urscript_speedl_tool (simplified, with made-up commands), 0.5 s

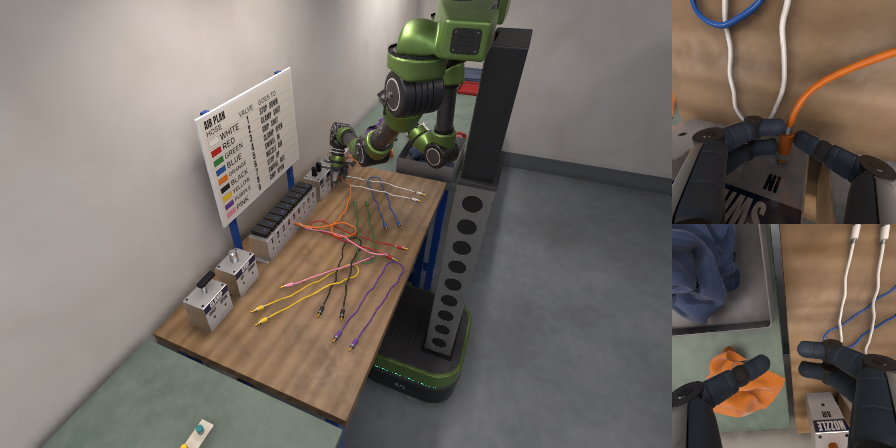R 257 797 1643, 9 99 -5, -41 0 -91, 26, tips 0 -22 130, 12 21 131, -12 21 131. L 1 932 1514, 12 96 24, -43 27 -86, 10, tips 0 18 129, 12 -7 131, -12 -12 130. Base. Camera 969, -2 62 78, 100 3 0

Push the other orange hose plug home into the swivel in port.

right: speedl(in_tool([0.001, 0.000, 0.000, 0.00, 0.00, 0.00]), a=5)
right: rq_move(201)
right: set_thumb([0.000, 0.000, 0.000])
right: set_index([0.000, 0.000, 0.000])
right: set_middle([0.000, 0.000, 0.000])
left: speedl(in_tool([-0.034, 0.000, -0.005, 0.00, 0.00, 0.00]), a=5)
left: rq_move(255)
left: set_thumb([0.000, -0.022, -0.013])
left: set_index([0.000, 0.018, -0.010])
left: set_middle([0.000, 0.018, -0.010])
set_base([-0.001, 0.000, -0.001])
